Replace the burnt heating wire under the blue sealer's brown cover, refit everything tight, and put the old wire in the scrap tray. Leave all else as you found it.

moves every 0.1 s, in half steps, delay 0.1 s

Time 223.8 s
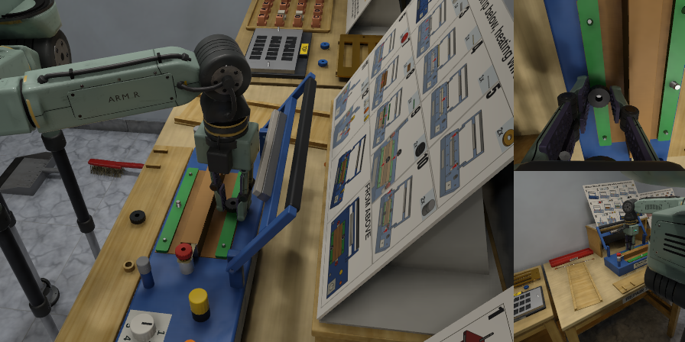C540 R484646401499600500404499526025e396590385

R500500500
hold
hold
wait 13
R500500500500492500500
R500500500500480500500
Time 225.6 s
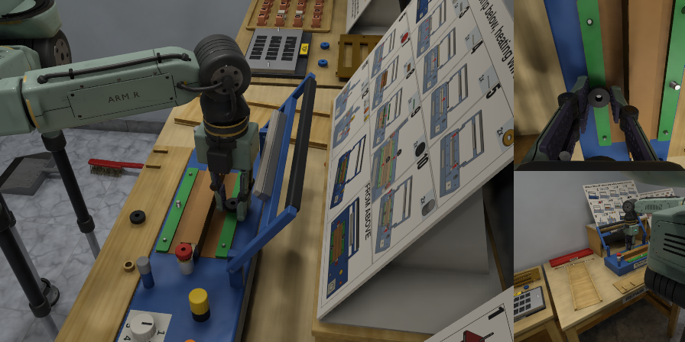C540 R484646401499600500404499526025e396590385

R500500500500472500500
R500500500500470500500
R500500500500470500500
R500500500500470498500
R500500500500470498500
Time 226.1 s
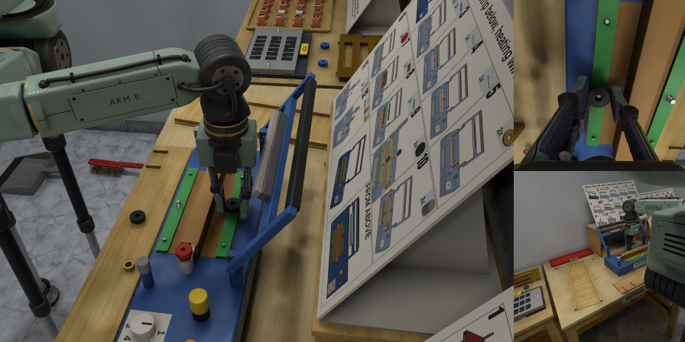C540 R484646401499600500400499502025e396592385

R500500500500470500500
R500500500500470500500
R500500500500470500500
R500500500500470500500
R500500500500470498500
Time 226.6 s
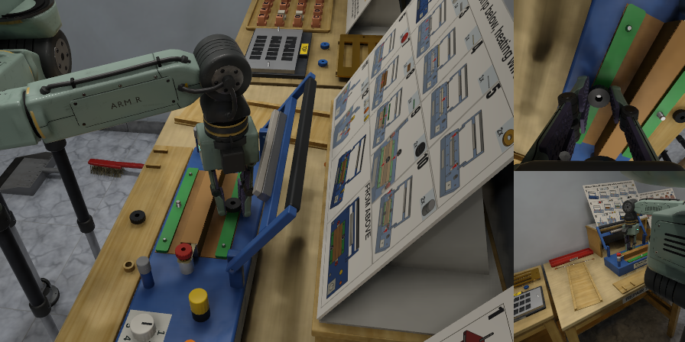C540 R484646401499600500404499473025e397595384

R500500500500470500500
R500500500500470500500
R500500500500470498500
R500500500500470500500
R500500500502470500500
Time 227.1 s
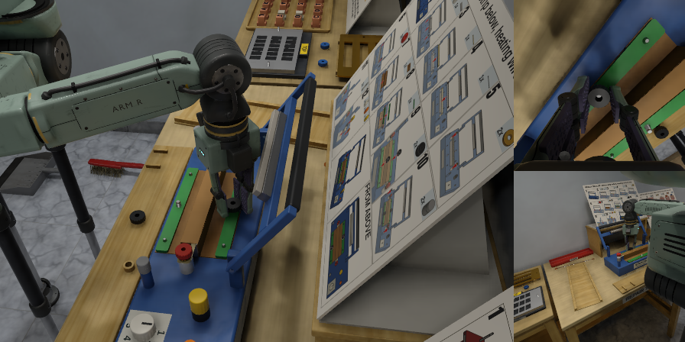C540 R484646401500600500415500447025e397597383

R500500502502470498500
R500500502500476500500
R500500500500488500500
hold
hold
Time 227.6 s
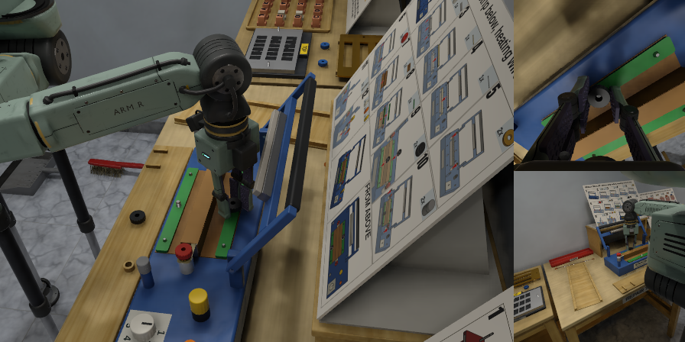C540 R484646401500600500429500429025e397599383

R500500502500484500500
R500500502500452500500
R500500500502432500500
R502500500502424500500
R502500500500424498500
